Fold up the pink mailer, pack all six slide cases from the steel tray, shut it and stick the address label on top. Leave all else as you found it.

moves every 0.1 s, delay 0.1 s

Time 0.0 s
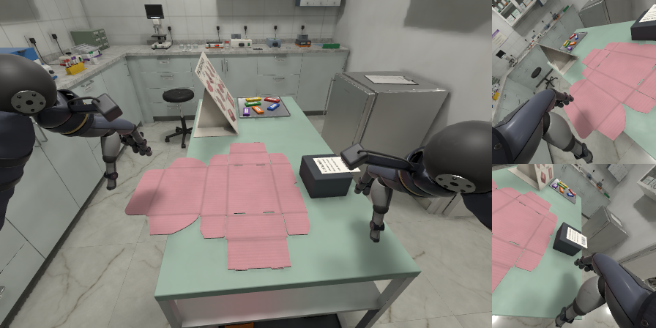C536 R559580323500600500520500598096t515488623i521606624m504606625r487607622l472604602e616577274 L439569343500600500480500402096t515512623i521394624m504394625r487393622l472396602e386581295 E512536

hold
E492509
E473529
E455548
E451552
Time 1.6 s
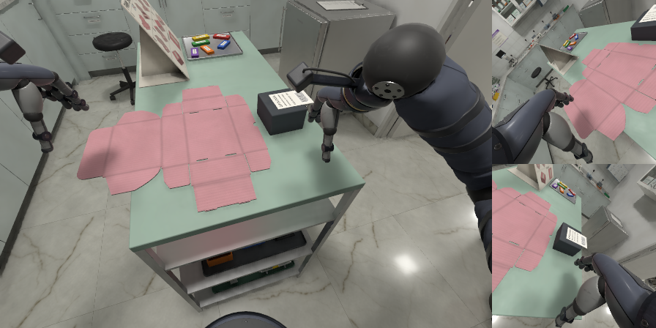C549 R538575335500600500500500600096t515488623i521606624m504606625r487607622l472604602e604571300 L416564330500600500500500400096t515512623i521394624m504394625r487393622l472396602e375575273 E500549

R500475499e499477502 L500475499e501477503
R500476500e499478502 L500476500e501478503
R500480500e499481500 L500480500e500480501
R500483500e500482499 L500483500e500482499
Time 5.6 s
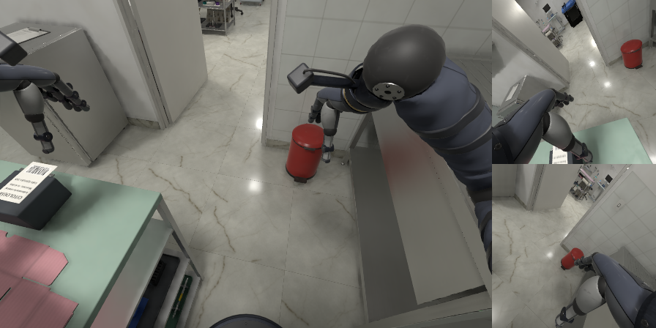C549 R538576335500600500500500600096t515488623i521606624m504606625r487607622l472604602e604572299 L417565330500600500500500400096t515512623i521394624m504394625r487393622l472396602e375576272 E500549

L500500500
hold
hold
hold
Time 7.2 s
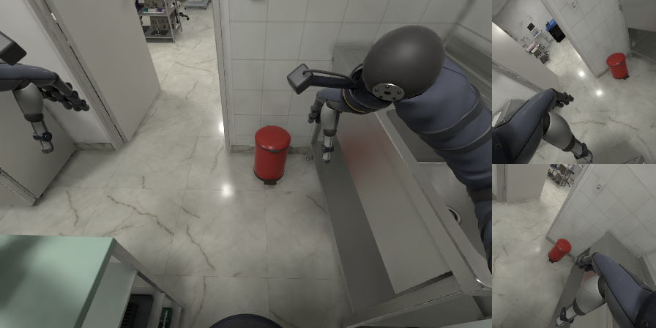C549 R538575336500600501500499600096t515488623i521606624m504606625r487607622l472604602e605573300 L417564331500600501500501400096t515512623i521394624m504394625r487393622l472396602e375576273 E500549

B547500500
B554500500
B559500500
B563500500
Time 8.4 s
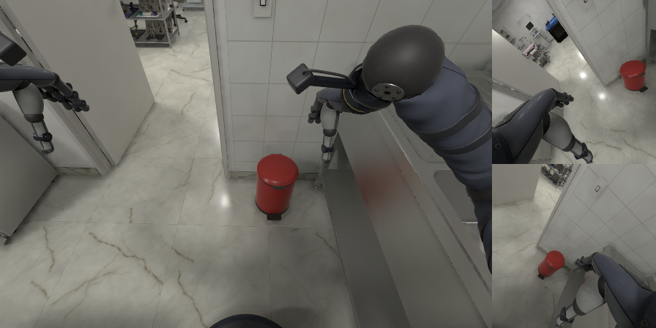C549 R538576335500600500500500600096t515488623i521606624m504606625r487607622l472604602e604572297 L416565330500600500500500400096t515512623i521394624m504394625r487393622l472396602e375576270 E500549

B523500501
B512500500
B505500501
B504500506
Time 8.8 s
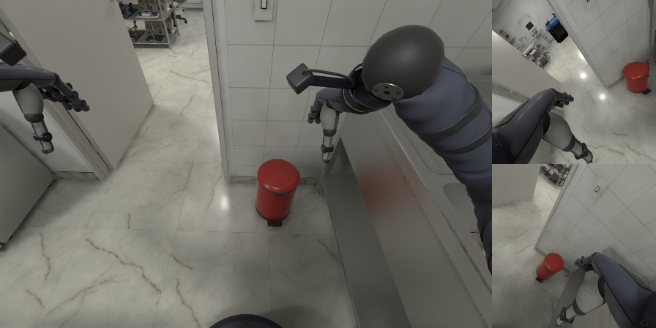C549 R538576335500600500500500600096t515488623i521606624m504606625r487607622l472604602e604572299 L416565330500600500500500400096t515512623i521394624m504394625r487393622l472396602e375576272 E500549

B507500514
B512500522
B517500528
L499501501 B522500535
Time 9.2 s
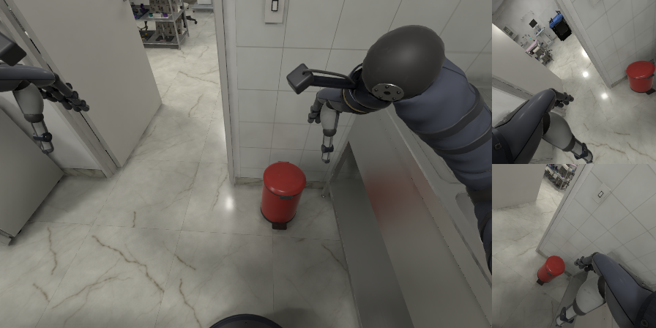C549 R538576335500600500500500600096t515488623i521606624m504606625r487607622l472604602e604573300 L416565330500600500500500400096t515512623i521394624m504394625r487393622l472396602e375576273 E500549

R499500501 L499500500 B525501541
B529501548
B533501552
B536502558
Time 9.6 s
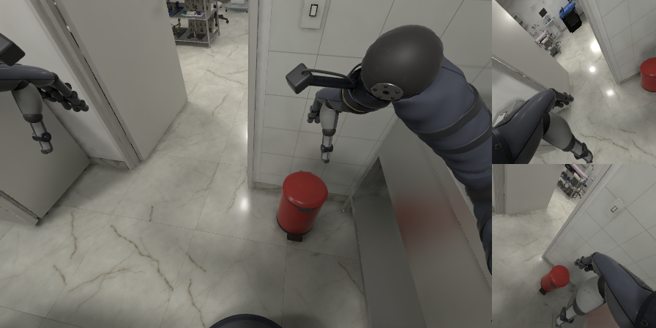C549 R538576335500600500500500600096t515488623i521606624m504606625r487607622l472604602e605573296 L416565330500600500500500400096t515512623i521394624m504394625r487393622l472396602e376576273 E500549

L499501501 B539502564
R498500500 B542503567
B544503571
B546503574
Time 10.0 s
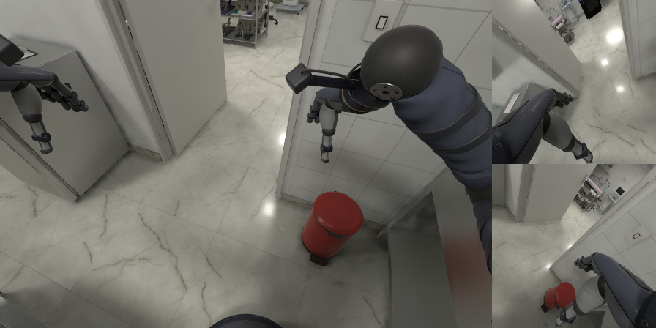C549 R537576335500600500500500600096t515488623i521606624m504606625r487607622l472604602e603573300 L416565330500600500500500400096t515512623i521394624m504394625r487393622l472396602e374576272 E500549

B548503576
B550504580
B551504583
B552504582
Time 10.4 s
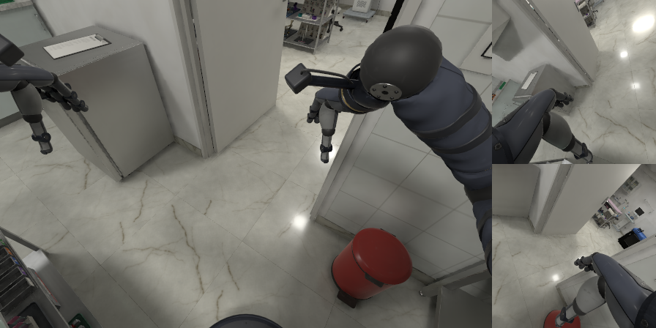C549 R537576335500600500500500600096t515488623i521606624m504606625r487607622l472604602e603572300 L416565330500600500500500400096t515512623i521394624m504394625r487393622l472396602e374576272 E500549

L499500499 B552504582
B552504583
B552504583
B551504581
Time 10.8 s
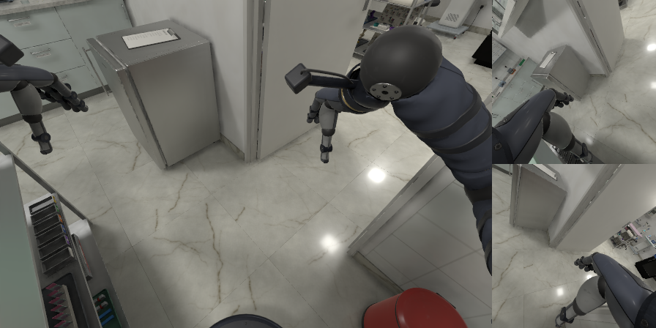C549 R537576335500600500500500600096t515488623i521606624m504606625r487607622l472604602e606572294 L416565330500600500500500400096t515512623i521394624m504394625r487393622l472396602e376576273 E500549

B549504579
B548504577
B547504574
B544504569
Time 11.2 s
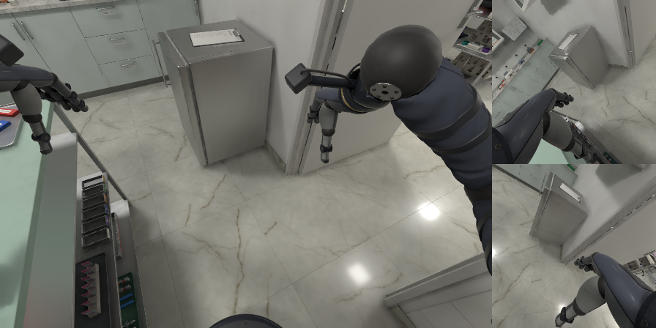C549 R537576335500600500500500600096t515488623i521606624m504606625r487607622l472604602e603572300 L416565330500600500500500400096t515512623i521394624m504394625r487393622l472396602e374576272 E500549

B541503565
B539503560
B536503556
L500500500 B532502550
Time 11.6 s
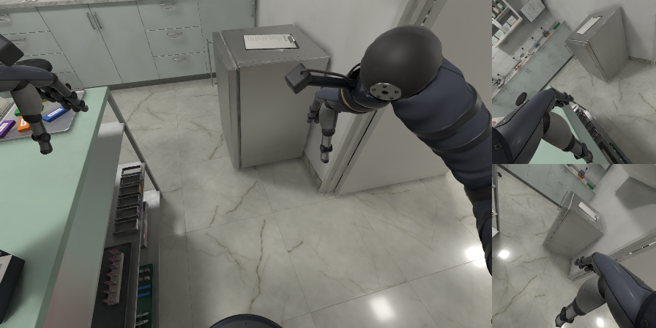C549 R537576335500600500500500600096t515488623i521606624m504606625r487607622l472604602e605572295 L416565330500600500500500400096t515512623i521394624m504394625r487393622l472396602e376576273 E500549

B528502543
B524502538
R502499498 B521502533
L501499499 B517501525
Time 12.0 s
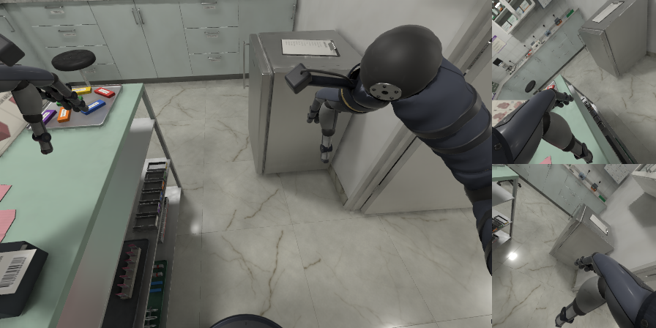C549 R537576335500600500500500600096t515488623i521606624m504606625r487607622l472604602e605572297 L416565330500600500500500400096t515512623i521394624m504394625r487393622l472396602e375576272 E500549

B512501518
B507501513
B504501508
L501499498 B506501503
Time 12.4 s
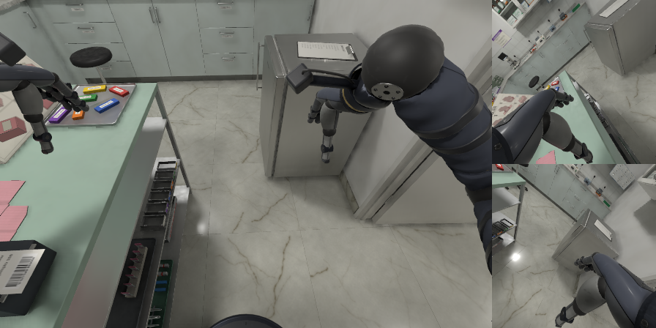C549 R538576335500600500500500600096t515488623i521606624m504606625r487607622l472604602e604572299 L416565330500600500500500400096t515512623i521394624m504394625r487393622l472396602e375576272 E500549

B517501502
B531501500
B543501495
B552500492
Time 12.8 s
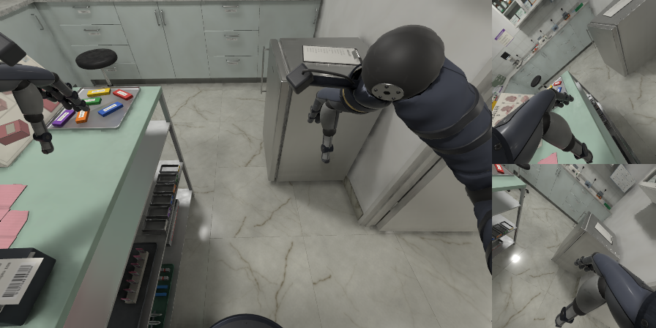C549 R538575335500600501500499600096t515488623i521606624m504606625r487607622l472604602e604573299 L417564330500600501500501400096t515512623i521394624m504394625r487393622l472396602e375576271 E500549

B558500492
R501500500 B560500493
B559499494
L499500500 B553499494
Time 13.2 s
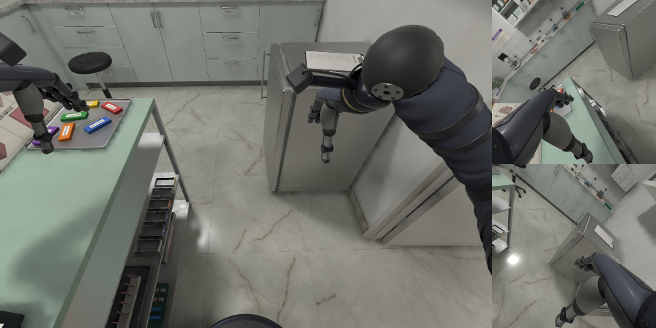C549 R538576335500600500500500600096t515488623i521606624m504606625r487607622l472604602e604572300 L416565330500600500500500400096t515512623i521394624m504394625r487393622l472396602e375576272 E500549

B545499495
B533499496
B519499497
hold
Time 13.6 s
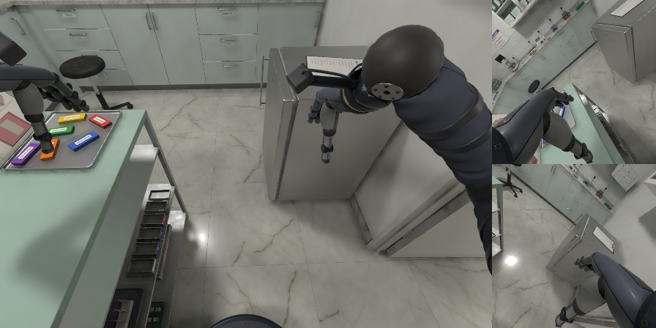C549 R538576335500600499500501600096t515488623i521606624m504606625r487607622l472604602e604572297 L416565330500600499500499400096t515512623i521394624m504394625r487393622l472396602e375576270 E500549

hold
hold
R500500500
hold
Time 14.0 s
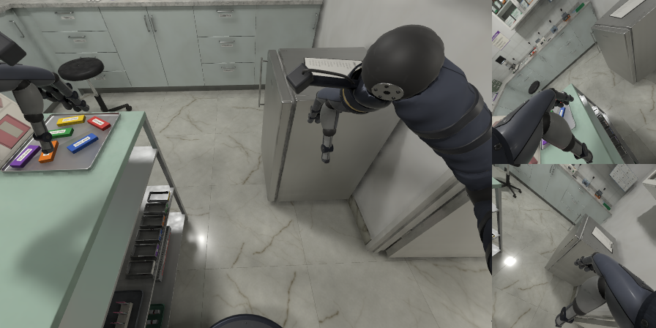C549 R538576335500600500500500600096t515488623i521606624m504606625r487607622l472604602e604573300 L416565330500600500500500400096t515512623i521394624m504394625r487393622l472396602e375576273 E500549

hold
hold
hold
hold
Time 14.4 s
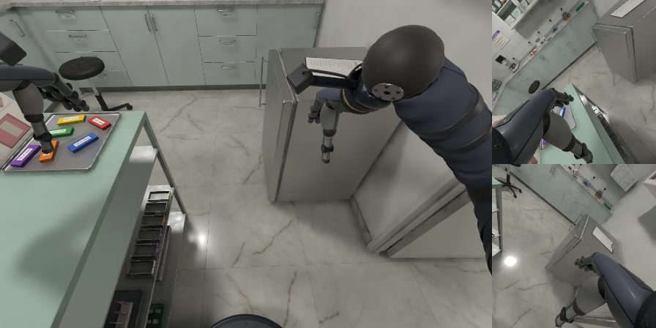C549 R538576335500600500500500600096t515488623i521606624m504606625r487607622l472604602e604573300 L416565330500600500500500400096t515512623i521394624m504394625r487393622l472396602e375576273 E500549

hold
B500500501
B500500506
B501500514
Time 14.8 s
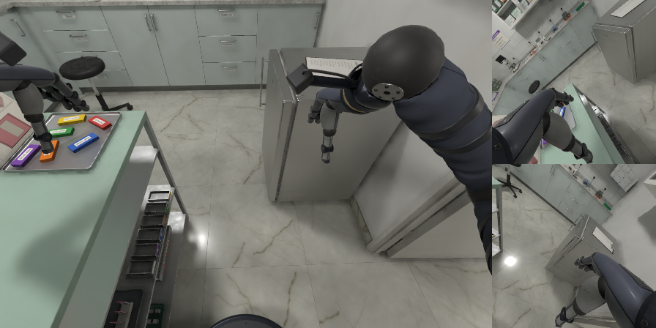C549 R538576335500600500500500600096t515488623i521606624m504606625r487607622l472604602e604573299 L416565330500600500500500400096t515512623i521394624m504394625r487393622l472396602e375576272 E500549

B501500522
B501500530
R499500500 L499500499 B502500538
L499500499 B502500545
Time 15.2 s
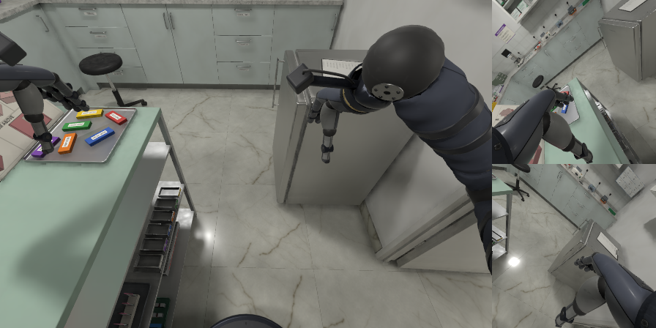C549 R538576335500600500500500600096t515488623i521606624m504606625r487607622l472604602e605573298 L416565330500600500500500400096t515512623i521394624m504394625r487393622l472396602e375576274 E500549

R499500500 B502500551
L499500499 B503500557
R499499500 B503500563
L499500500 B503500569
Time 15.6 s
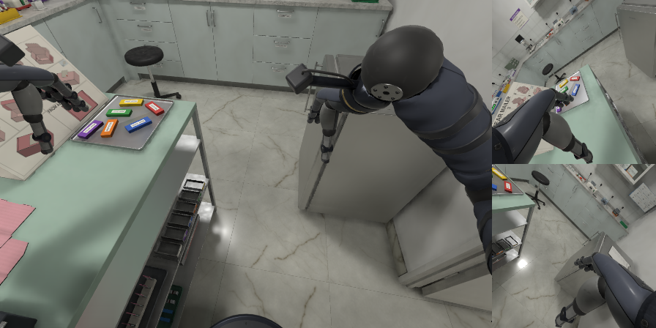C549 R538576335500600500500500600096t515488623i521606624m504606625r487607622l472604602e604573300 L416565330500600500500500400096t515512623i521394624m504394625r487393622l472396602e374576272 E500549

R499500500 B503500573
B504500576
B504500579
B504500581
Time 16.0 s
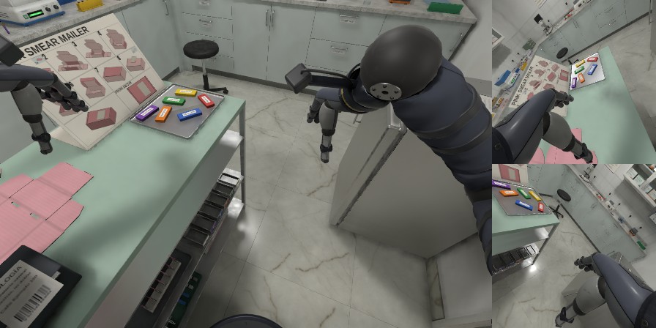C549 R537576335500600500500500600096t515488623i521606624m504606625r487607622l472604602e606573297 L416565330500600500500500400096t515512623i521394624m504394625r487393622l472396602e376576275 E500549

L500500499 B504500583
B504500583
B503500583
B503500582
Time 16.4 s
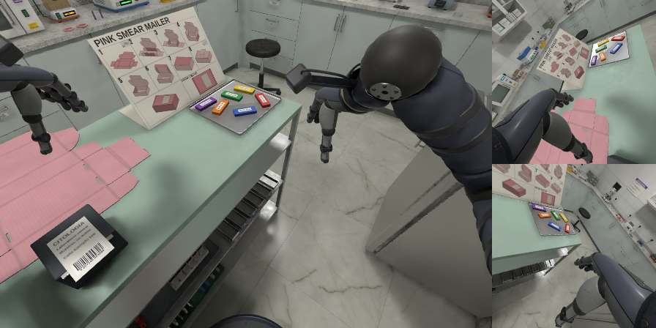C549 R537576335500600500500500600096t515488623i521606624m504606625r487607622l472604602e606572296 L416565330500600500500500400096t515512623i521394624m504394625r487393622l472396602e376576275 E500549

B504500580
B504500577
B504500573
B503500569
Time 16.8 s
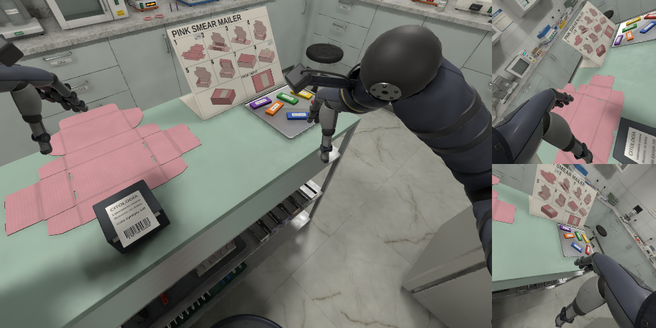C549 R537576335500600500500500600096t515488623i521606624m504606625r487607622l472604602e606572297 L416565330500600500500500400096t515512623i521394624m504394625r487393622l472396602e376576275 E500549

B503500564
B503500558
B503500552
R501500500 L501500501 B502500545
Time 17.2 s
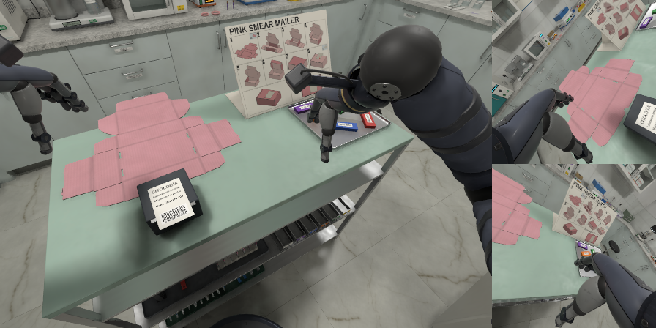C549 R537576335500600500500500600096t515488623i521606624m504606625r487607622l472604602e605573298 L416565330500600500500500400096t515512623i521394624m504394625r487393622l472396602e376576274 E500549

B502500538
L501499500 B502500530
R501500499 B501500523
B500500515
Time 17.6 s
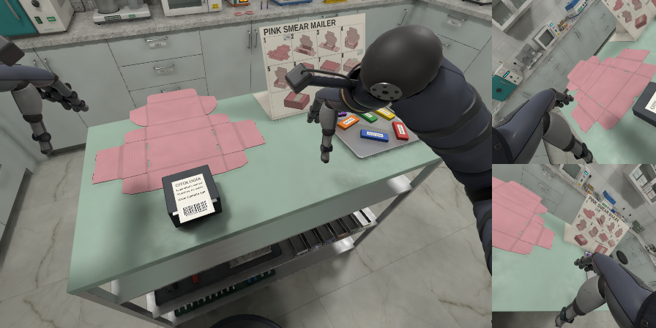C549 R538576335500600500500500600096t515488623i521606624m504606625r487607622l472604602e604572300 L416565330500600500500500400096t515512623i521394624m504394625r487393622l472396602e375576272 E500549

R502500499 L502500500 B501500506
B508500501
B521500499
B532500500
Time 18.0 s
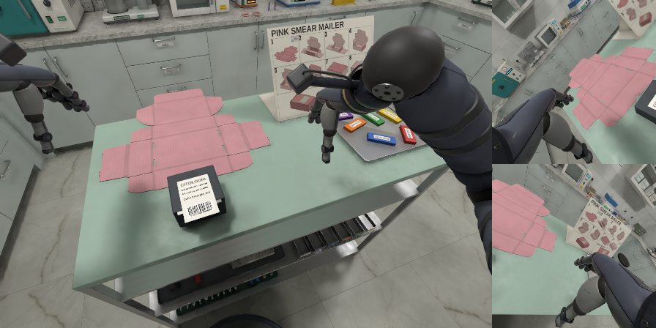C549 R538576335500600500500500600096t515488623i521606624m504606625r487607622l472604602e604573301 L417565330500600500500500400096t515512623i521394624m504394625r487393622l472396602e375576273 E500549

B534500501
B525500501
hold
L500496492
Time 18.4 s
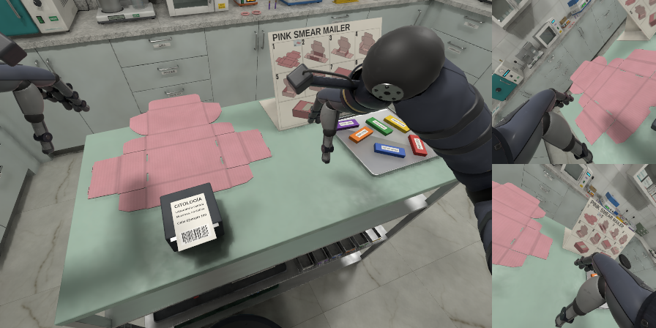C550 R538577334500600499500501600096t515488623i521606624m504606625r487607622l472604602e604572296 L417566330500600499500499400096t515512623i521394624m504394625r487393622l472396602e375576269 E500549

hold
hold
hold
hold
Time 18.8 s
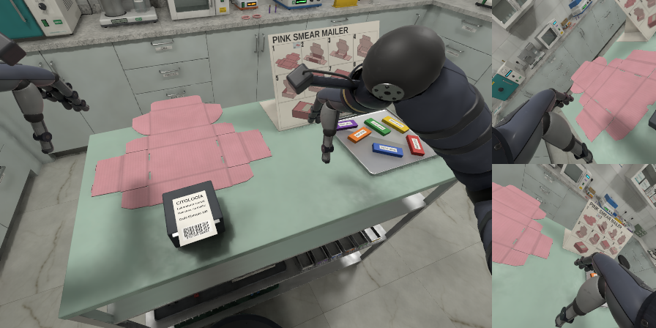C549 R538576335500600500500500600096t515488623i521606624m504606625r487607622l472604602e604573301 L416564330500600500500500400096t515512623i521394624m504394625r487393622l472396602e375576273 E500549

hold
R500498497
hold
hold
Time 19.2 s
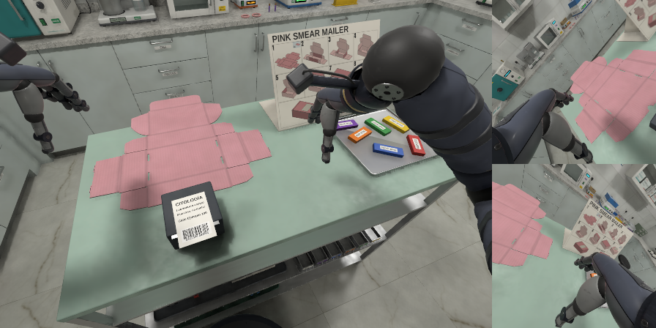C549 R538576335500600500500500600096t515488623i521606624m504606625r487607622l472604602e604573300 L416565330500600500500500400096t515512623i521394624m504394625r487393622l472396602e375576273 E500549

hold
Li499500500m500513500r500505501
Li496500500m500539491r500528499l501515506
Li495500500m501556468r501559478l505546502
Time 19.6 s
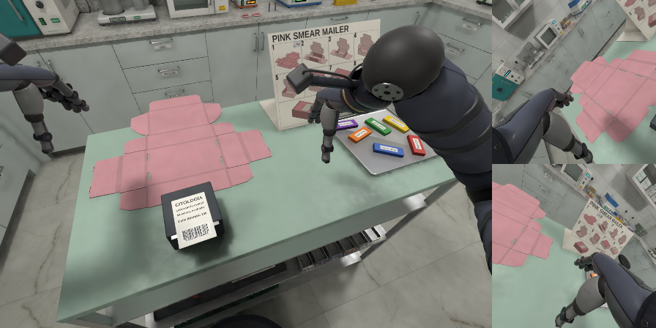C549 R538576335500600500500500600096t515488623i521606624m504606625r487607622l472604602e604573299 L416565330500600500500500400096t515512623i520394624m504403625r487397622l472396603e375576272 E500549

Li496500500m502544454r502557452l507562477
Lm502520462r503531449l505545454
Lm501505481l502516461
Ll500500480
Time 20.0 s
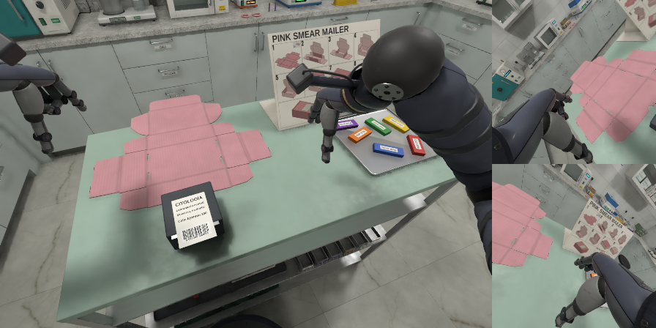C549 R538576335500600500500500600096t515488623i521606624m504606625r487607622l472604602e604573299 L416565330500600500500500400072t515512623i516395624m506456578r490460572l478463572e375576272 E500549

Ll501500496
Lm500500499r500500499l501500498
Ri498500500m500487500r500495501 Ll501500498
Ri496500500m500461491r500472499l501485506
